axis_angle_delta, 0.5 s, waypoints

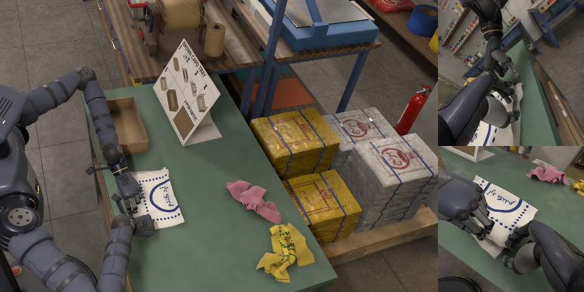R 425 -128 860, -18 35 -92, 98 16 -13, 20, tips 15 30 124, 24 64 125, 7 66 126, -10 40 66, -22 39 60. L 421 -36 861, 10 -29 -95, -16 94 -31, 20, tips 15 -30 124, 24 -64 126, 6 -64 125, -10 -40 66, -21 -39 59. Base. Camera 226 -1037 2270, 33 62 -72, 93 -36 11

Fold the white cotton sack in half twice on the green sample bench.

right position: -1.8 0.8 0.1; rotation: -0.01 1.00 0.03 0.3; gripper: 2.1; thumb: 0.0 0.0 0.0; index: 0.0 0.0 0.0; middle: -0.1 0.1 0.1; ring: 0.0 0.0 -0.1; little: 0.0 0.0 -0.1
left position: 0.0 0.0 -0.1; gripper: 2.4; thumb: 0.0 0.5 0.1; index: 0.0 0.0 0.0; little: 0.0 0.0 0.0
